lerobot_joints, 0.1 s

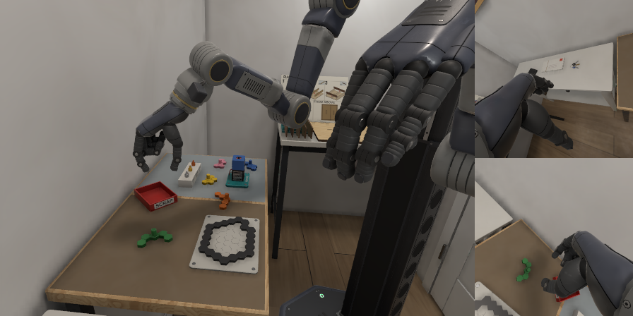R joints 1 26 -11 86 -16 -81 33, 570 -193 193, 0 0 -100, 91 -41 0, 27, tips 15 17 124, 15 75 125, 7 43 74, -10 40 66, -21 39 59. L joints 4 31 -3 120 2 -114 0, 462 203 348, 0 0 -100, -100 0 0, 96, tips 15 12 123, 21 -106 124, 4 -106 125, -13 -107 122, -28 -104 102. Torso joints 751. Base. Camera 718 345 443, -50 -77 -39, -85 53 3
{"right_j1.pos": 0.7, "right_j2.pos": 25.5, "right_j3.pos": -11.1, "right_j4.pos": 86.4, "right_j5.pos": -15.6, "right_j6.pos": -80.6, "right_j7.pos": 33.2, "right_grip.pos": 28, "right_thumb_x.pos": 15.0, "right_thumb_y.pos": 16.9, "right_thumb_z.pos": 124.2, "right_index_x.pos": 15.3, "right_index_y.pos": 75.2, "right_index_z.pos": 125.2, "right_middle_x.pos": 6.5, "right_middle_y.pos": 43.2, "right_middle_z.pos": 73.8, "right_ring_x.pos": -10.1, "right_ring_y.pos": 39.9, "right_ring_z.pos": 65.8, "right_little_x.pos": -21.1, "right_little_y.pos": 39.4, "right_little_z.pos": 59.2, "left_j1.pos": 3.9, "left_j2.pos": 31.0, "left_j3.pos": -2.7, "left_j4.pos": 119.9, "left_j5.pos": 2.3, "left_j6.pos": -113.9, "left_j7.pos": 0.5, "left_grip.pos": 100, "left_thumb_x.pos": 15.0, "left_thumb_y.pos": 12.0, "left_thumb_z.pos": 123.1, "left_index_x.pos": 21.1, "left_index_y.pos": -105.7, "left_index_z.pos": 124.2, "left_middle_x.pos": 4.0, "left_middle_y.pos": -106.2, "left_middle_z.pos": 125.3, "left_ring_x.pos": -12.6, "left_ring_y.pos": -106.9, "left_ring_z.pos": 121.5, "left_little_x.pos": -28.2, "left_little_y.pos": -104.4, "left_little_z.pos": 102.2, "t1.pos": 751.4, "forward.pos": 0.0, "left.pos": 0.0, "turn_left.pos": 0.0}

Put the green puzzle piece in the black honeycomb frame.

{"right_j1.pos": 0.2, "right_j2.pos": 25.0, "right_j3.pos": -11.0, "right_j4.pos": 83.4, "right_j5.pos": -17.5, "right_j6.pos": -78.0, "right_j7.pos": 36.8, "right_grip.pos": 30, "right_thumb_x.pos": 15.0, "right_thumb_y.pos": 16.5, "right_thumb_z.pos": 124.4, "right_index_x.pos": 15.0, "right_index_y.pos": 76.8, "right_index_z.pos": 125.3, "right_middle_x.pos": 6.6, "right_middle_y.pos": 43.3, "right_middle_z.pos": 74.7, "right_ring_x.pos": -10.2, "right_ring_y.pos": 39.9, "right_ring_z.pos": 66.5, "right_little_x.pos": -21.4, "right_little_y.pos": 39.4, "right_little_z.pos": 59.2, "left_j1.pos": 4.0, "left_j2.pos": 31.0, "left_j3.pos": -2.7, "left_j4.pos": 120.0, "left_j5.pos": 2.3, "left_j6.pos": -113.9, "left_j7.pos": 0.5, "left_grip.pos": 100, "left_thumb_x.pos": 15.0, "left_thumb_y.pos": 12.0, "left_thumb_z.pos": 123.1, "left_index_x.pos": 21.1, "left_index_y.pos": -105.7, "left_index_z.pos": 124.2, "left_middle_x.pos": 4.0, "left_middle_y.pos": -106.2, "left_middle_z.pos": 125.3, "left_ring_x.pos": -12.6, "left_ring_y.pos": -106.9, "left_ring_z.pos": 121.5, "left_little_x.pos": -28.2, "left_little_y.pos": -104.4, "left_little_z.pos": 102.2, "t1.pos": 751.5, "forward.pos": -0.2, "left.pos": -0.1, "turn_left.pos": 0.0}
